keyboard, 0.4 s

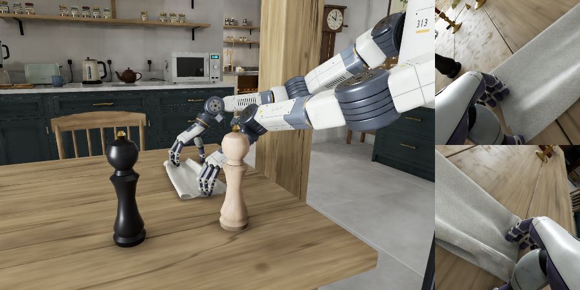R -103 351 1027, -1 100 0, -92 -1 -40, 84, tips 16 -4 124, 21 91 125, 4 99 124, -13 90 122, -27 92 108. L 3 350 795, -1 100 0, 94 1 35, 66, tips 14 -9 124, 21 -92 125, 4 -89 125, -12 -84 122, -28 -87 109. Base. Camera 365, 0 27 96, 100 0 0

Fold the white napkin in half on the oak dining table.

R> a2 f2 s1 x9 thumb 0 4 1 middle -1 -7 2 L> a5 f1 s2 x30 thumb 1 -20 -2 index 0 13 0 middle 0 12 0 ring 0 1 0 little 0 3 0
